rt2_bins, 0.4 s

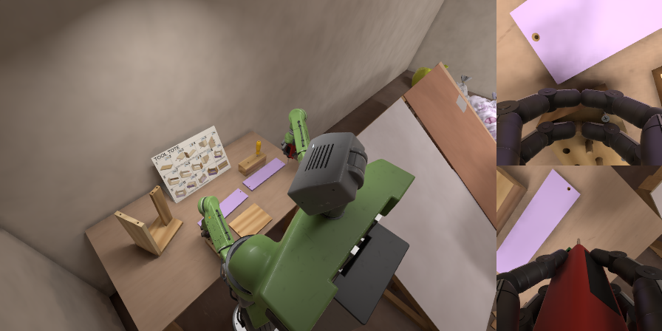R 465 -517 226, 1 -4 -100, -75 -66 2, 21, tips 19 -18 145, 18 19 146, -18 16 145, -18 -16 145. L 461 71 38, 0 0 -100, -46 -89 0, 0, tips 18 7 130, 18 -6 130, -18 -10 131, -18 10 131. Base. Camera -35 359 1158, 47 -49 -74, -70 -71 3

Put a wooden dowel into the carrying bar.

0 128 128 128 128 128 128 243 128 128 128 128 128 128 128 128 128 128 128 128 129 128 133 128 128 128 255 128 128 128 128 128 128 128 128 128 128 128 128 128 128 128
